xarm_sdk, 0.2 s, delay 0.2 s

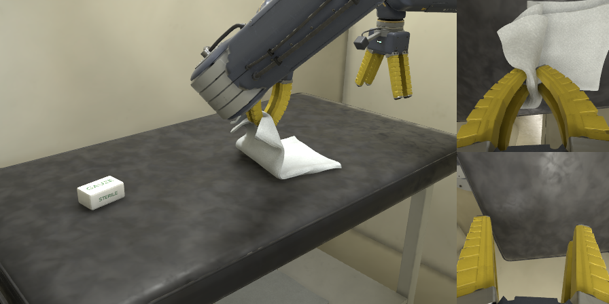R 566 -125 134, 0 0 -100, 100 0 0, 110. L 565 221 105, 0 15 -99, 0 -99 -15, 11. Camera -363 757 474, 83 -40 -38, -44 -90 0
right.set_servo_cartesian([565.6, -125.0, 134.3, 179.9, 0.0, 90.1])
right.set_gripper_position(850)
left.set_servo_cartesian([565.3, 221.4, 104.7, -171.5, 0.0, 0.0])
left.set_gripper_position(85)

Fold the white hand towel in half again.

right.set_servo_cartesian([565.5, -124.8, 134.3, 179.9, 0.0, 90.0])
left.set_servo_cartesian([565.1, 204.8, 101.7, -169.3, 0.0, 0.0])
left.set_gripper_position(73)
